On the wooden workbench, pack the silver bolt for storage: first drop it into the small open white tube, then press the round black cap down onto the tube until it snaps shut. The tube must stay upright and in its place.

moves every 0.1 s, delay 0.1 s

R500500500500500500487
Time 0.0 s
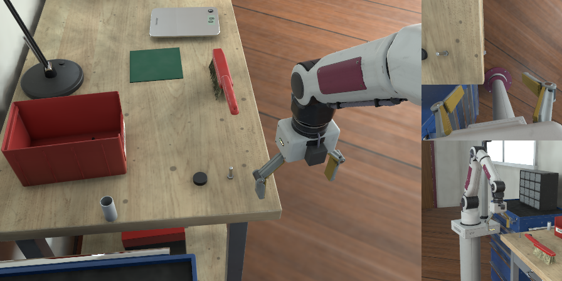C547 R543683386500600500596500529144

R496496502501498501500
R489491505502496501461
R478482510505491503500
R469474515507487504460
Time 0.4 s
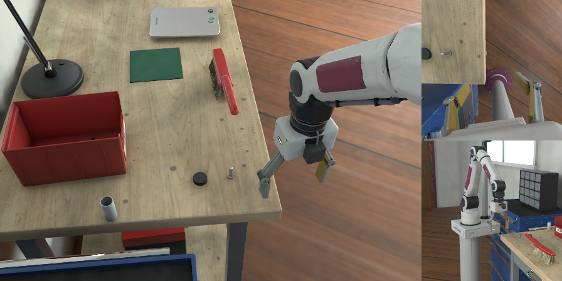C547 R541681387499600501595500532106

R464471517509484505500
R464473517510482506460
R468479514510481506471
R473485513510481506469
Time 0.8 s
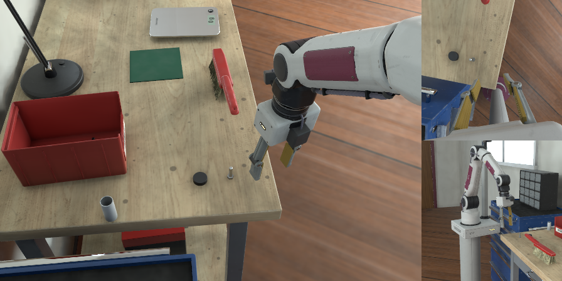C547 R529671393492599511587501549051

R476494511509483506500
R475502511508486505500
R474511511506491504500
R473518512503495502500
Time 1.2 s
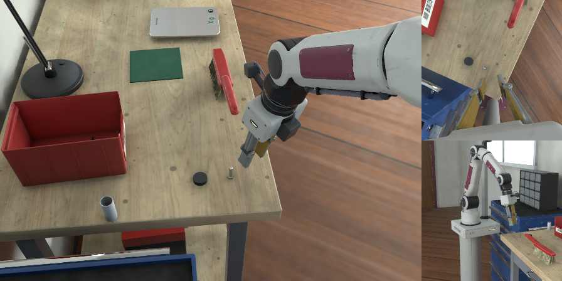C547 R520669397483597519575500566032

R477520511
R482517508
R489512505
R493508503
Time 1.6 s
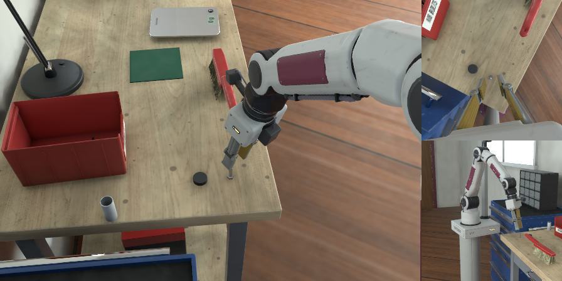C547 R512676401482596520573500568032

R496504502
R498502501
hold
hold
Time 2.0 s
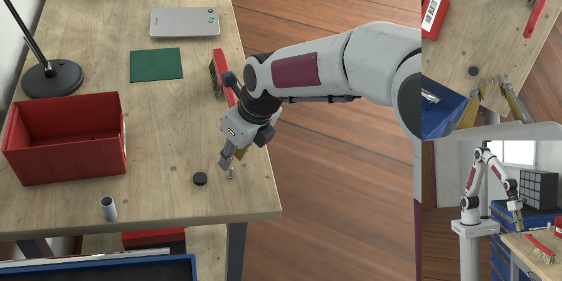C547 R511677401481596520573500568032

R500501500
R499506500
R497512499
R497516499
R498514499
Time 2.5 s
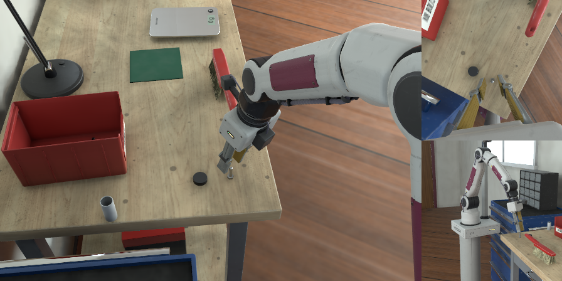C547 R510680401481596520573500568032

R500511500
R500508500
hold
hold
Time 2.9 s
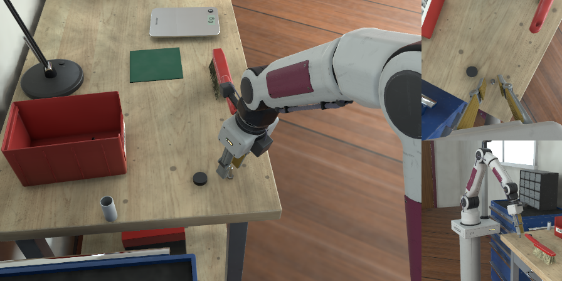C547 R510684401481596520573500568032

hold
R500500500500500500468
hold
hold
hold
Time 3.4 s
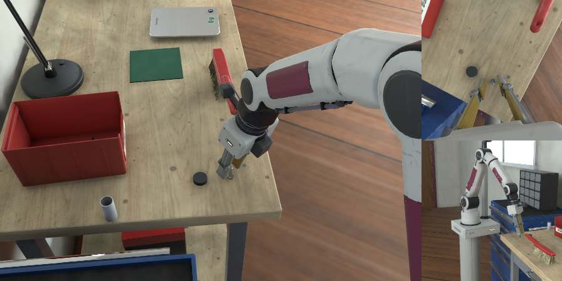C547 R510684401481596520573500568027

hold
hold
hold
hold
R497491499
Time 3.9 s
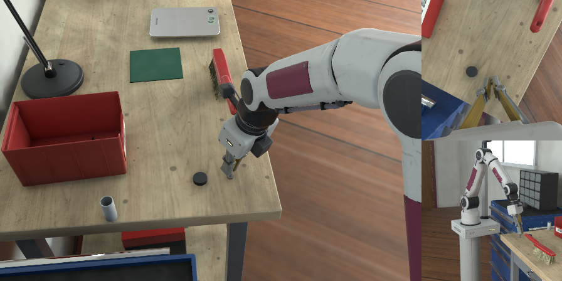C547 R510684401481596520573500568007

R492482497
R477474491
R462474485
R448478479
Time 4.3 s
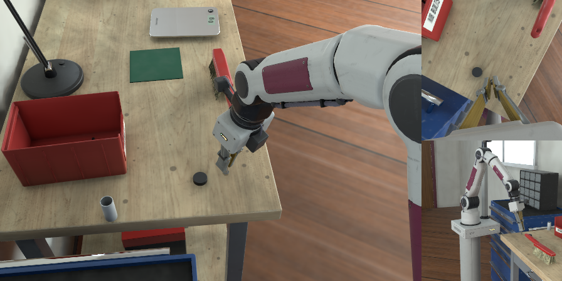C547 R506678399481596520574500568007

R441483476
R438488475
R437489475
R438489475
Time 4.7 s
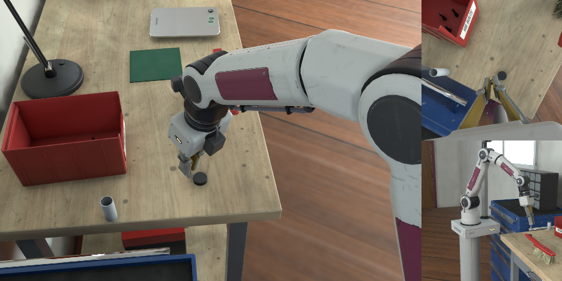C547 R485672391482596520574499568007

R438489475
R438489475
R439489475
R446491478
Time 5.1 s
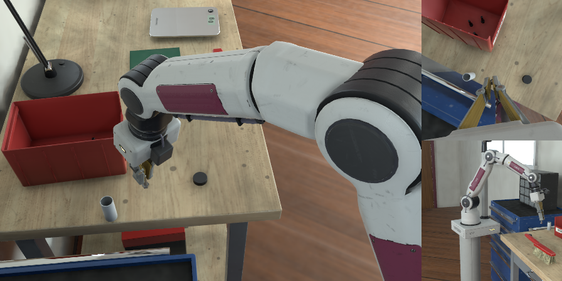C547 R463668383482596520574499568007

R456494482
R468498487
R478500491
R487503495
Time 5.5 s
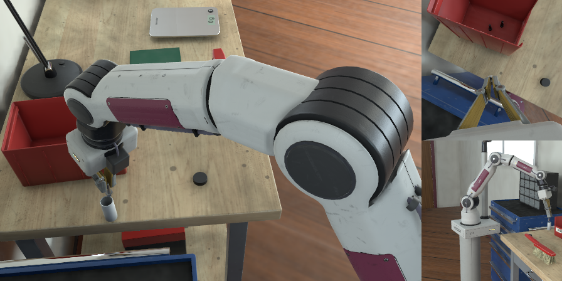C547 R448666377482596520574500568007

R493504497
hold
hold
hold
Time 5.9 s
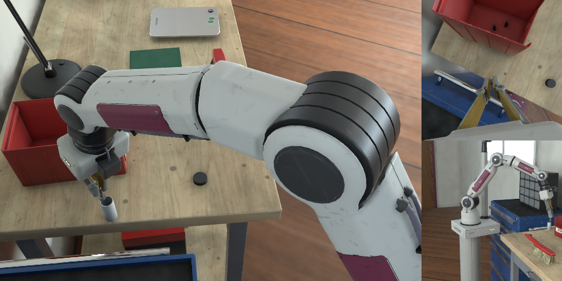C547 R446667375481596520573500568007

hold
R503502500
R505505500
R505510500
R503513500
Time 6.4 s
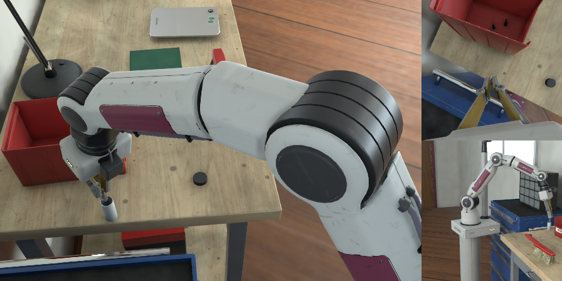C547 R447668375481596520573500568007

R502513499
R501511500
R500508500
R500507500500500500515
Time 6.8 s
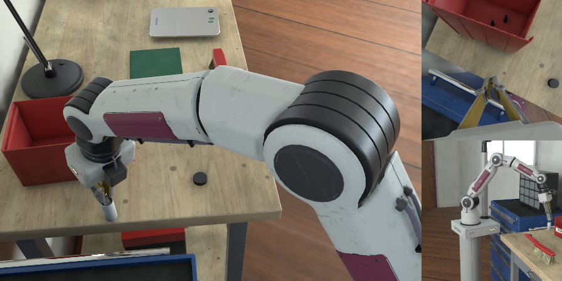C547 R447672375481596520573500568007

hold
hold
hold
R500500500
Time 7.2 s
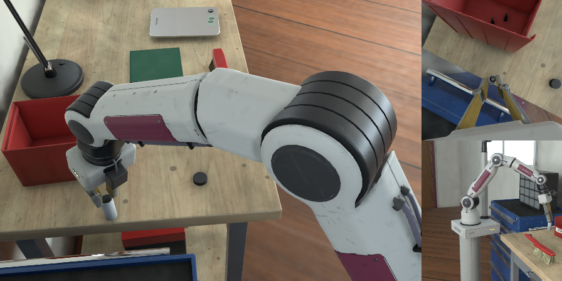C547 R447674375481596520573500568022

hold
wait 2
R505497503500500500504
R513494507500499499508
R526495515
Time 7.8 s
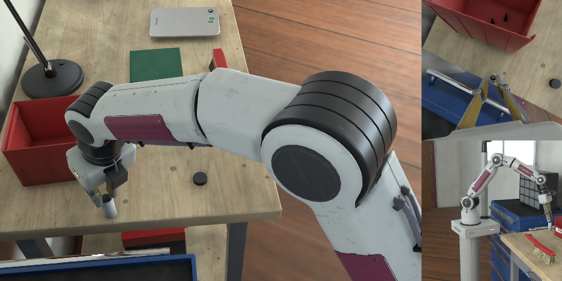C547 R448674375481596520573500568022

R538500521499498499507
R547506526
R552508528499498499505
R553510529
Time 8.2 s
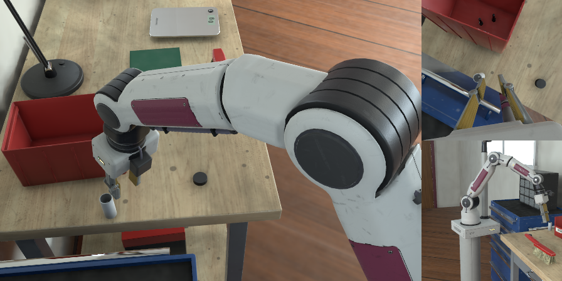C547 R459673382482596519572500569036

R553510529499499499505
R552511528499499499500
R549510527
R541509523500499499500
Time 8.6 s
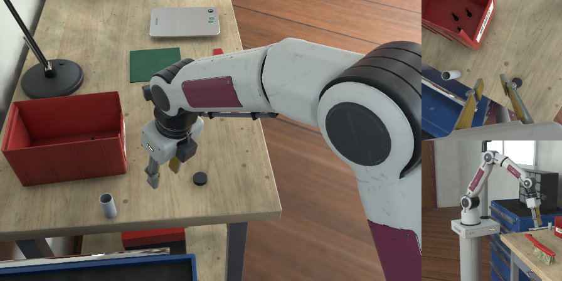C547 R478677392482597518571501570046

R532509518500499499504
R521509511
R514509507
R507507504
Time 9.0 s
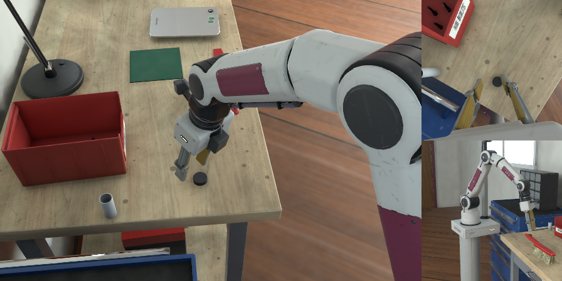C547 R489680398482597517570501571050

R504506502
hold
R501502500
hold
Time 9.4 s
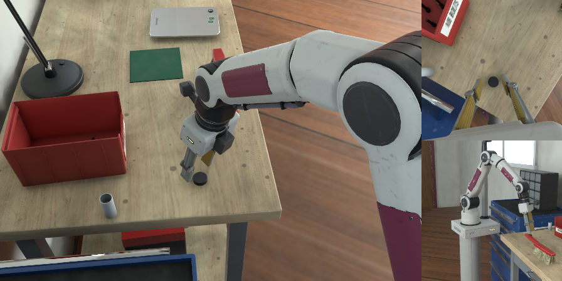C547 R492682400482597517570500571050

hold
R501506500
R502511499
R502514499
R501512500
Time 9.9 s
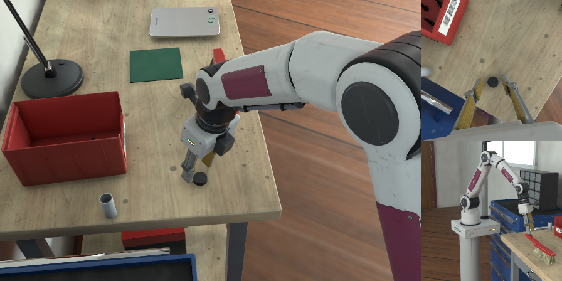C547 R493684400483597517570500571050

R501510500
R501507500
R500504500
hold
